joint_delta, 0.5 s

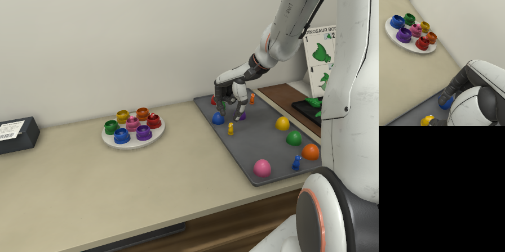R joints 43 26 108 46 41 -108, 567 -305 88, 1 0 -100, 98 17 1, 17, tips 21 40 177, 21 94 179, 9 61 105, -14 57 94, -31 55 85. Torso joints 494. Base. Camera 42 215 521, 70 -47 -55, -59 -81 -6

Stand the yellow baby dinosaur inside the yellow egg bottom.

R505512496498498495499t500500500i500500500m500500500r500500500l501500499 B500500500
